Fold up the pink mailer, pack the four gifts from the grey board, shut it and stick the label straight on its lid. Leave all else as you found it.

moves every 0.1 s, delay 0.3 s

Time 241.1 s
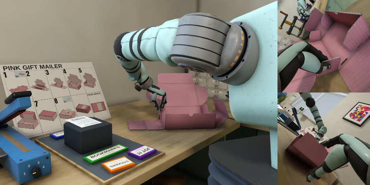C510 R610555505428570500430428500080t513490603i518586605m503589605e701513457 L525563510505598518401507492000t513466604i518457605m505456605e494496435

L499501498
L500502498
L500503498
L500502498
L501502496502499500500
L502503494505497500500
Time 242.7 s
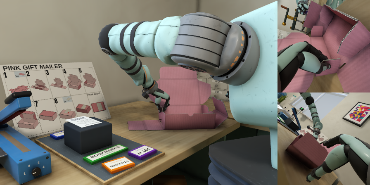C510 R610555505428570500430428500080t513490603i518586605m503589605e701513457 L528565506498594534404507474000t513466604i518457605m505456605e483489427

L502501496502494500500
L502501497502494500500
L503502497501494501500t506471484
L503502497501494501500
L502501497501494500500
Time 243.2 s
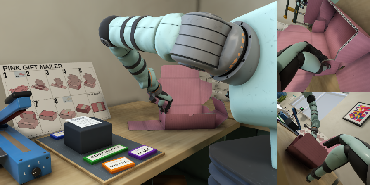C510 R610555505428570500430428500080t513490603i518586605m503589605e701513457 L530566504491592539408508461000t513466604i518457605m505456605e484483428

L503502497500494500500
L503503498500493500500
L503502497501493501500
L502501498501495501500
hold
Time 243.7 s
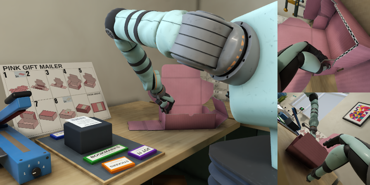C510 R610555505428570500430428500080t513490603i518586605m503589605e701513457 L531567504486591539413508451000t513466604i518457605m505456604e490478431

L499501498
Lt507471483i497521488
hold
hold
hold
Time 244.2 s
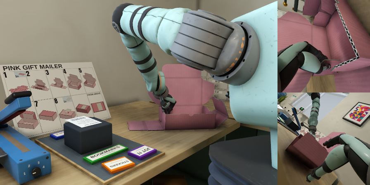C510 R610555505428570500430428500080t513490603i518586605m503589605e701513457 L532567503482590540416507446000t513466604i518457605m505456604e493475432

hold
L500503498
L500504498
L499503498
hold
L499502499
